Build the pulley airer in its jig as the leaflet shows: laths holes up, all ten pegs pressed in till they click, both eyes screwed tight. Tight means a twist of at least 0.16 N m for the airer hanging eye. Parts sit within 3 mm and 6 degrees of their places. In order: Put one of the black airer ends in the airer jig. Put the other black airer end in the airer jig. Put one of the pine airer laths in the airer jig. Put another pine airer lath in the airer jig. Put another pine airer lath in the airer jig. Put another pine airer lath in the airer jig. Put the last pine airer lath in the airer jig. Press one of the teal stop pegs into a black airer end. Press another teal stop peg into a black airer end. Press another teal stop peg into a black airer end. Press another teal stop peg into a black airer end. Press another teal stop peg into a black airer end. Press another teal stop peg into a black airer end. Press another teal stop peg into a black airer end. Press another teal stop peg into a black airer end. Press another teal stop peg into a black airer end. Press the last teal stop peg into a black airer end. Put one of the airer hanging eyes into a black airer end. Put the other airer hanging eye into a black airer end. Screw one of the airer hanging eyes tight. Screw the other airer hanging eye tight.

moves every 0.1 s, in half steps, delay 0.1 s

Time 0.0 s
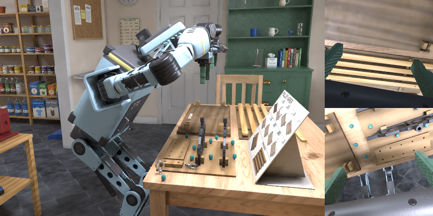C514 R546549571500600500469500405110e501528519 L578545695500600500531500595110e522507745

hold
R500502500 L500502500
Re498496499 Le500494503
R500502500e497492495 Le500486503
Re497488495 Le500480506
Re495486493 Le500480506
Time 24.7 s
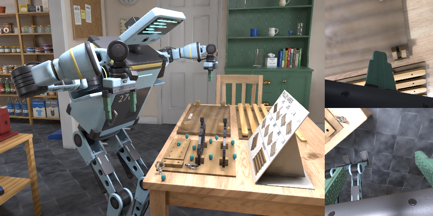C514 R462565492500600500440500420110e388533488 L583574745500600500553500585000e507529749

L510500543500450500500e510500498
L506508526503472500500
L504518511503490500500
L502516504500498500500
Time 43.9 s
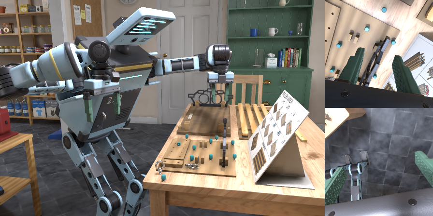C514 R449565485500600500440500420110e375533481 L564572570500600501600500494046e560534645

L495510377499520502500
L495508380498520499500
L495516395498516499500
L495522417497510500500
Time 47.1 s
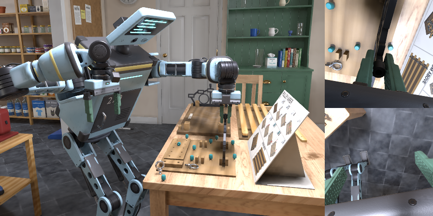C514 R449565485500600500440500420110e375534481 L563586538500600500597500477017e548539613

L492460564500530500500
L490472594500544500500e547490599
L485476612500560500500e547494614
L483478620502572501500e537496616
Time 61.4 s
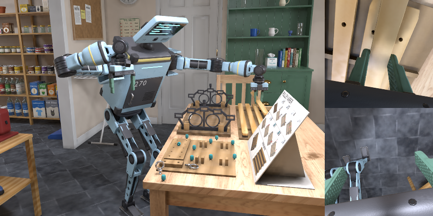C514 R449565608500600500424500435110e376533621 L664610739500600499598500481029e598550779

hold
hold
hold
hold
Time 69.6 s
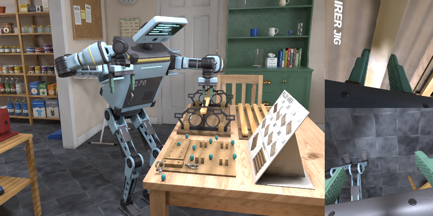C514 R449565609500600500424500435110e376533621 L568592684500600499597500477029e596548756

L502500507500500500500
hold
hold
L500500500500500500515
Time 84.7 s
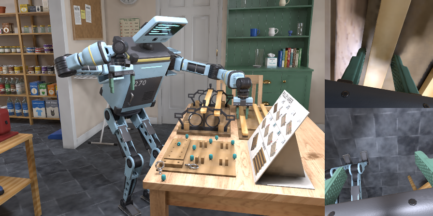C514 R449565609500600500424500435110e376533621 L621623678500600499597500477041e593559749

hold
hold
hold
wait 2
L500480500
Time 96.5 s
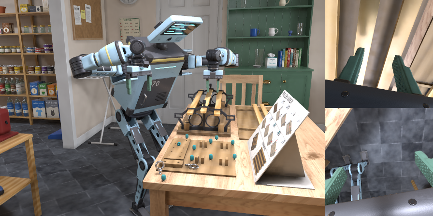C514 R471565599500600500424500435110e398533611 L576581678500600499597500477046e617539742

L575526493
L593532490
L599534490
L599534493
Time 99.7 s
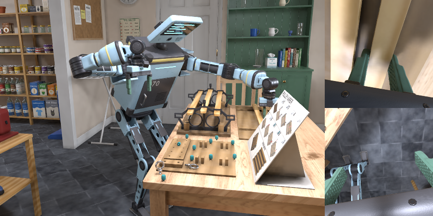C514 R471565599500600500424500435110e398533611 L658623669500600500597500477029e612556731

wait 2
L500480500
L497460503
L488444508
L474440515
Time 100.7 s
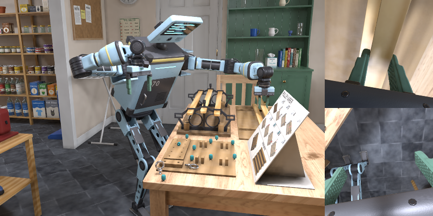C514 R471565599500600500424500435110e398534611 L647604676501600501597499477029e619547750

L420458550503500503500
L417464550504500501500
L417470550
L416478552504500501500e501488548
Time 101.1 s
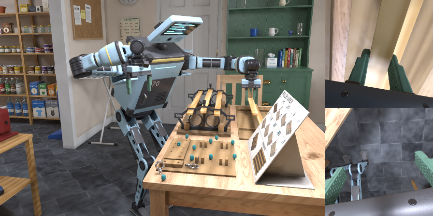C514 R471565599500600500424500435110e398534611 L630595687502600503597498477029e620545764

L418490549e499490544
L427500542
L437512533
L448524524
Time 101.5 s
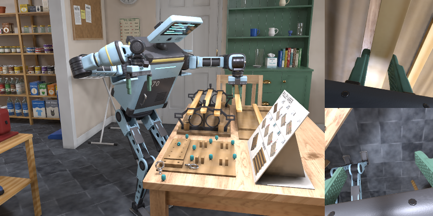C514 R471565599500600500424500435110e398533611 L613593697502600504597499477029e620544772

L468530507502502501500
L485530495
L495520493502500501500
hold
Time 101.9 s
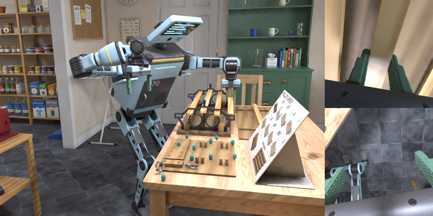C514 R471565599500600500424500435110e398533611 L607599699502600505597500477029e620547772

hold
hold
L495498490
L493500483
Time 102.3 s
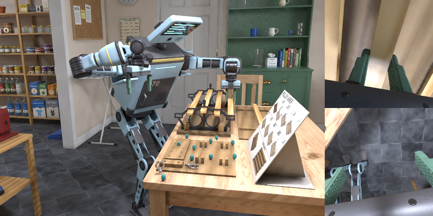C514 R471565599500600500424500435110e398533611 L607600698501600505597500477029e620547771

L495502485
L496502489
L497500492
L497500492
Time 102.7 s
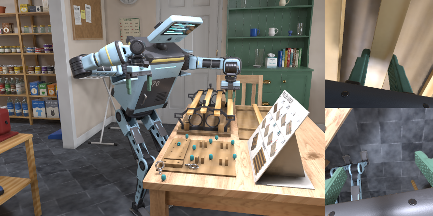C514 R471565599500600500424500435110e398533611 L606600695501600505597500477029e620547768

L498500490
L498498493
L498498496
hold
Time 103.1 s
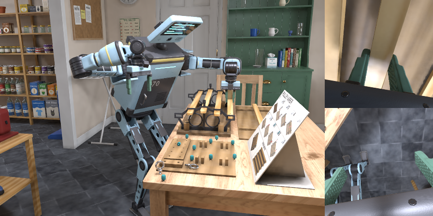C514 R471565599500600500424500435110e398533611 L605600693501600505597500477029e620548766

L500500500
hold
L500500497
L496500480
L491502461
L487504441e497498439
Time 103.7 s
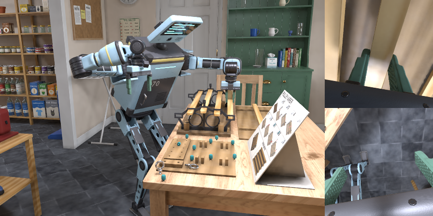C514 R471565599500600500424500435110e398533611 L605600691501600505597500477029e620548761

L483504427e493500425
L481502421e490500423
L481504421
L483502422
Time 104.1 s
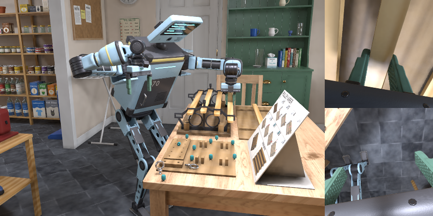C514 R471565599500600500424500435110e398533611 L601601675501600505597500477029e618548744

L483502425
L484504436
L488506450496500499500
L494512471492500501500
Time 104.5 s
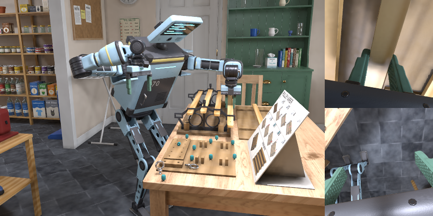C514 R471565599500600500424500435110e398533611 L597602659501600505597500477029e613549731

L496516489490500502500
L500512497493500502500
hold
hold
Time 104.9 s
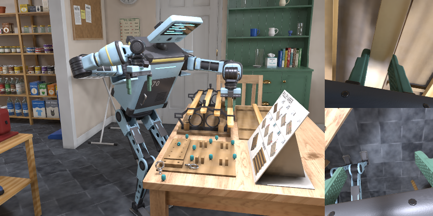C514 R471565599500600500424500435110e398533611 L597605657500600500597500477029e614551732

hold
L502498510
L503498518
L503500515
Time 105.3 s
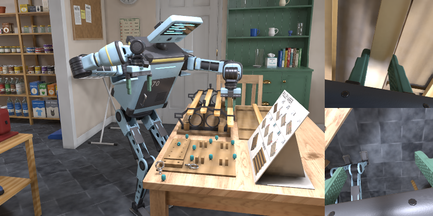C514 R471565599500600500424500435110e398533611 L597605658500600500597499477029e614551733

L502502510
L502502510
L502500510
L502498510
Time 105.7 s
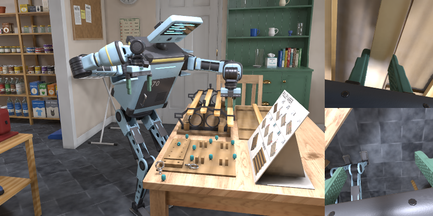C514 R471565599500600500424500435110e398533611 L598605661500600500597500477029e615551736

L502498510
hold
hold
hold
L504500517
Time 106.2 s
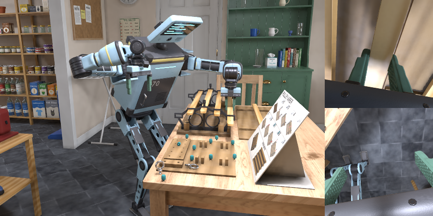C514 R471565599500600500424500435110e398533611 L598605662500600500597500477029e615551737

L508498536e511492533
L511500549499500502500
L511500554
L511500552
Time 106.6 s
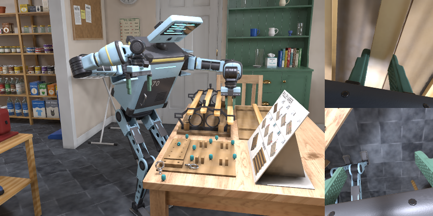C514 R471565599500600500424500435110e398533611 L600605670500600499597500477029e618551747

L510498540
L506500524
hold
hold
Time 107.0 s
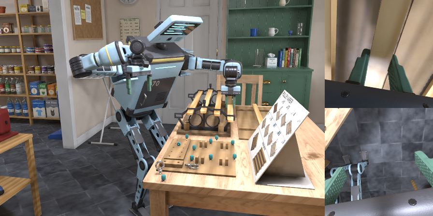C514 R471565599500600500424500435110e398533611 L602605678500600499597500477029e619551753

hold
L500500500500500500515
L500498500500500500514
hold
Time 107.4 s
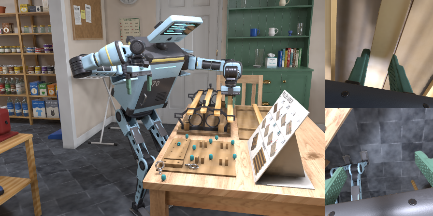C514 R471565599500600500424500435110e398533611 L602605677500600499597500477043e619551753

L500500500
L500490500
L500468500
L508454499
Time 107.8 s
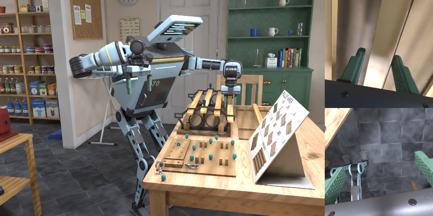C514 R471565599500600500424500435110e398533611 L602603677500600499597500477043e619549753

L524452497500500500503
L546462495
L567474492500500500495e502480501
L583492493
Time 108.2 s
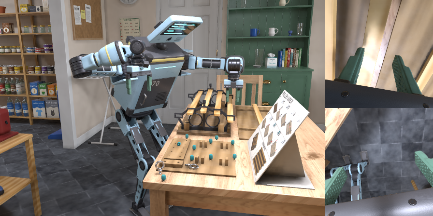C514 R471565599500600500424500435110e398533611 L609594677500600499597500477045e620545753

L590510491
L594528489
L595544487501500498500
L590558488
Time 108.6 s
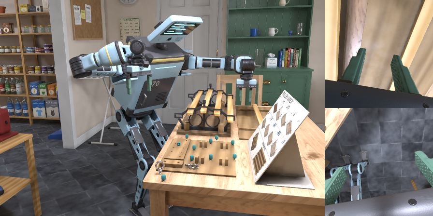C514 R471565599500600500424500435110e398533611 L629597674499600500597501477041e619547750

L580572490
L559570493
L534560498
L515542497e495512493
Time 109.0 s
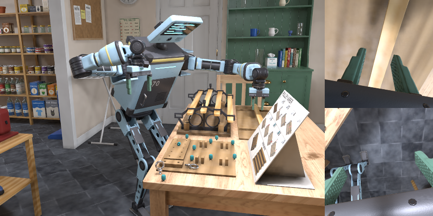C514 R471565599500600500424500435110e398533611 L644611673499600500597501477041e617553744

L504518498
hold
L500500500
hold
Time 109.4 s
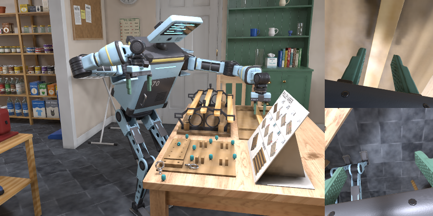C514 R471565599500600500424500435110e398533611 L645615672500600500597500477041e617553744

L500510500
L500522500
L501532498
L501536498
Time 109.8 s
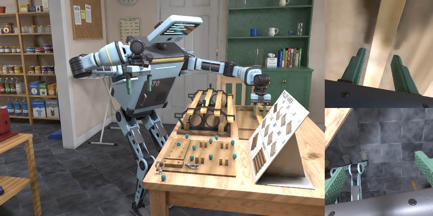C514 R471565599500600500424500435110e398533611 L646619672500600500597500477041e617555743

L500528500
hold
hold
L500498500500500500460
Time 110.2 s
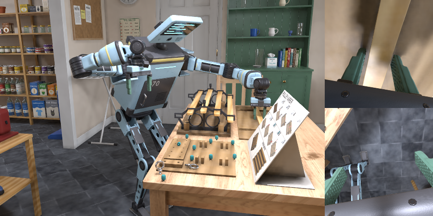C514 R471565599500600500424500435110e398533611 L646623672500600500597500477041e616557743

hold
L500500500
hold
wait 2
L500480500
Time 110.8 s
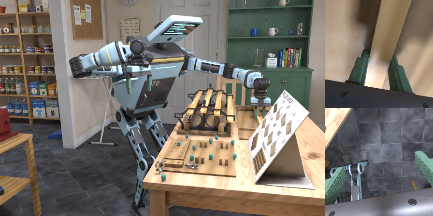C514 R471565599500600500424500435110e398533611 L646623672500600500597500477029e616557743

L500454500
L500424500
L500404500e508452507
L498394499
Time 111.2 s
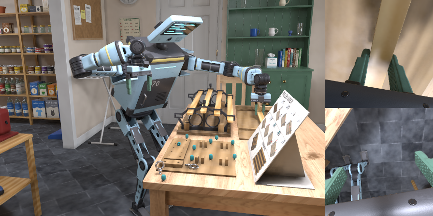C514 R471565599500600500424500435110e398533611 L646611672500600500597500477029e618550744

L500398500500500500500
L500420500
L502442501
L500472500
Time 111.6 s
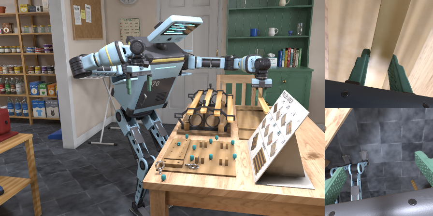C514 R471565599500600500424500435110e398534611 L646592672500600500597500477029e618543744

L500490500
hold
hold
B499499500
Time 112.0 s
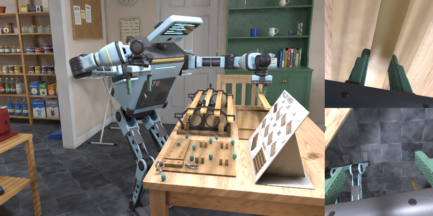C514 R471565599500600500424500435110e398534611 L646589672500600500597500477029e618542744

B494496500
B484489500
B473482500
B464475500
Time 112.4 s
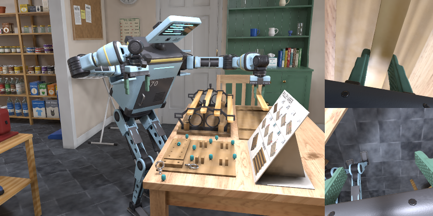C514 R464565601500600500424500435110e391533613 L639590674500600500597500477029e610542746

B458471500
B455469500
B455469499
B459471499
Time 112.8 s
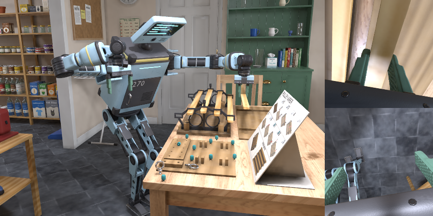C514 R440565607500600500424500435110e368534619 L615589680500600500597500477029e588542752

B465475500
B473481500
B483489500
hold
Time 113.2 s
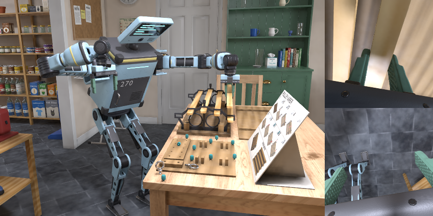C514 R425565611500600500424500435110e353534623 L600589684501600500597499477029e573542756

hold
hold
hold
hold
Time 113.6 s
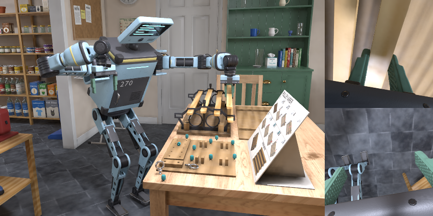C514 R426565610500600500424500435110e354534623 L601589684500600500597500477029e573542756

hold
hold
L500498500
L496486502
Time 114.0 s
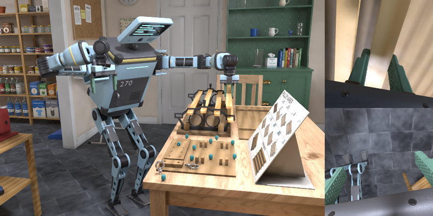C514 R426565610500600500424500435110e353534623 L601589684500600500597500477029e573542756

L492470503
L475458513
L455452525
L435450536503500500500
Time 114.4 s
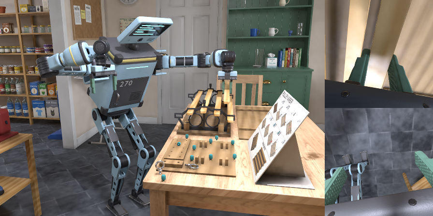C514 R426565610500600500424500435110e353534623 L595581687501600500597499477029e574539760

L420450544
L411460548e505484555
L409476551503500503500
L407494552504500501500
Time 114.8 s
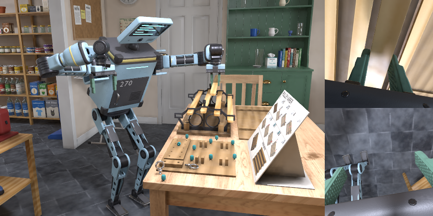C514 R426565611500600500424500435110e353534623 L577573697501600501597499477029e575537771

L407514552
L410532549504502501500
L413544546
L421556543503500503500e499516526
